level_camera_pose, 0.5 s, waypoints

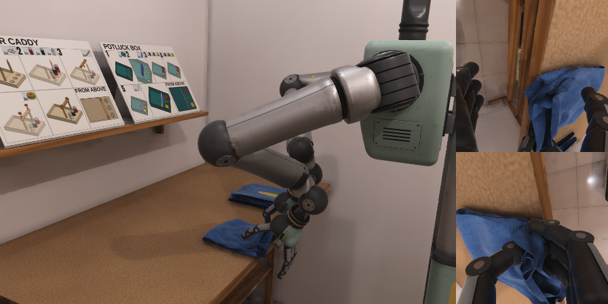R 156 537 1230, -41 89 20, 71 45 -55, 4, tips 0 -10 143, 23 4 144, 0 11 146, -23 7 145. L 127 542 1096, -45 82 35, -76 -56 33, 126, tips 0 73 145, 23 -71 146, 0 -72 146, -23 -71 146. Base. Camera 1363, 1 22 97, 100 -4 0
R539634558459589520571545445004t500500500i500500500m500500500r500500500 L532635524455582535424444533126t500500500i500500500m500500500r500500500 B500500500

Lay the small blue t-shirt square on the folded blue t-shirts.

R541634559458589519571545446000t500510495i500499500m500491497r500497499 L533636525455582535424444533126
